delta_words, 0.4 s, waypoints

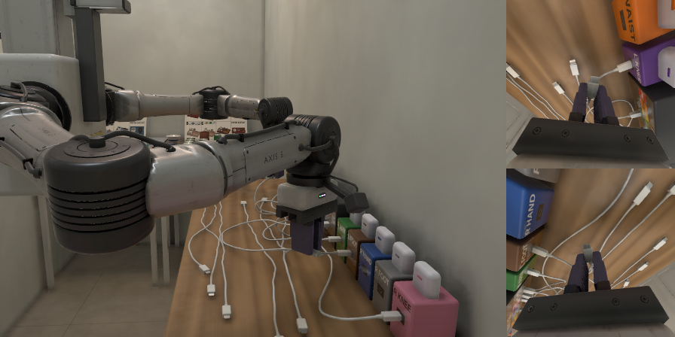R 89 254 614, 0 100 0, -71 0 -71, 12. L 65 242 1094, 3 100 5, 87 0 -50, 15. Base. Camera 333, 0 21 98, 100 -1 0

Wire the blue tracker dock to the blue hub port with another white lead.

R right 16 up 16 near 12 ccw 25 close 12 L right 12 near 93 cw 26 close 15
